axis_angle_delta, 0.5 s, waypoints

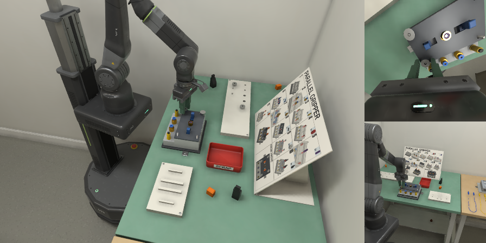R 411 10 80, -1 0 -100, -13 -99 0, 29. Base. Camera 773 -735 774, -33 65 -68, 89 45 -1

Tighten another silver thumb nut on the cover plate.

position: -0.1 0.0 0.0; rotation: 0.14 -0.27 0.95 1.5; gripper: 0.0
base: 0.0 0.0 0.0
